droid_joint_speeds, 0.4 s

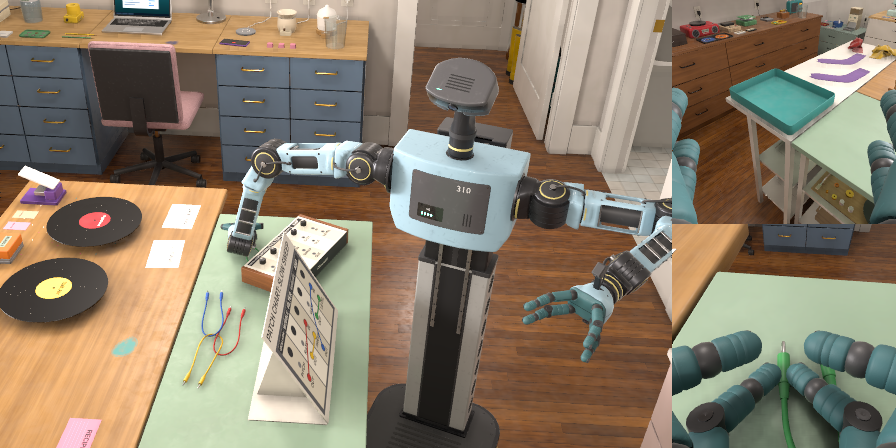R joints 9 87 -92 74 -113 69 75, -67 -697 31, -82 -43 -37, -46 89 0, 20, tips 19 -19 108, 19 18 107, -19 9 131, -19 -10 131. L joints 73 99 -67 119 -61 15 -114, 544 328 455, 88 -45 -15, -45 -89 0, 112, tips 19 66 131, 19 -66 131, -19 -66 131, -19 66 131. Torso joints 757. Base. Camera 1701 345 1374, -78 -32 -54, -39 92 2

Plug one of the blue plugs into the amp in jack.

[0.01, 0.21, 0.02, 0.23, -0.01, 0.03, 0.00, 0.82, 0.000, 0.000, 0.000, 0.000, 0.000, 0.000, 0.000, 0.003, 0.003, 0.000, 0.000, 0.000, -0.01, 0.00, 0.01, 0.00, -0.02, 0.00, 0.02, 0.00, 0.000, 0.000, 0.000, 0.000, 0.000, 0.000, 0.000, 0.000, 0.000, 0.000, 0.000, 0.000, 0.001, 0.000, 0.000, 0.000]
